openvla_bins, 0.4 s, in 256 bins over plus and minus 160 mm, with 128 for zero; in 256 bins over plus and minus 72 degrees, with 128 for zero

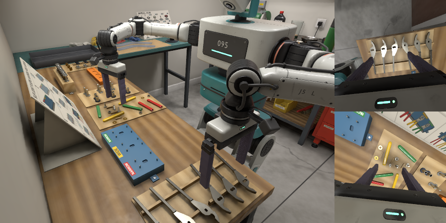R -233 -62 929, 0 85 53, -80 -32 51, 88. L 149 153 540, 0 85 53, -82 31 -49, 128. Base. Camera 521, 1 -85 -53

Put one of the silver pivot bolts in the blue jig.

127 142 135 128 122 125 37 128 128 128 128 128 128 255 128 128 128
